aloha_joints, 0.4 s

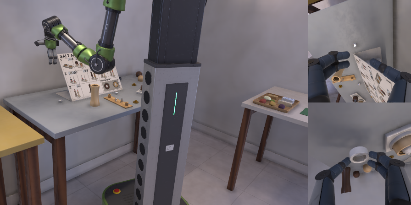R joints 26 -1 91 -8 -47 -119, 548 -393 69, 47 27 -84, -34 94 11, 39, tips 0 -29 146, 12 29 146, -12 26 146. L joints 39 3 120 24 -90 148, 438 453 233, 0 0 -100, 100 0 0, 42, tips 0 30 129, 12 -29 131, -12 -29 131. Torso joints 732. Base. Camera -1149 691 605, 81 -48 -35, -48 -87 9
[0.683, 0.058, 2.087, 0.419, -1.565, 2.580, 0.33, 0.000, 0.030, 0.129, 0.012, -0.029, 0.131, -0.012, -0.029, 0.131, 0.457, -0.013, 1.594, -0.136, -0.815, -2.080, 0.31, 0.000, -0.029, 0.146, 0.012, 0.029, 0.146, -0.012, 0.026, 0.146, 0.732, 0.000, 0.000, 0.000]

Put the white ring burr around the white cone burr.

[0.683, 0.058, 2.087, 0.419, -1.565, 2.580, 0.33, 0.000, 0.030, 0.129, 0.012, -0.029, 0.131, -0.012, -0.028, 0.131, 0.375, -0.102, 2.014, -0.168, -1.158, -2.049, 0.19, 0.000, -0.025, 0.145, 0.012, 0.024, 0.145, -0.012, 0.025, 0.146, 0.732, 0.000, 0.000, 0.000]
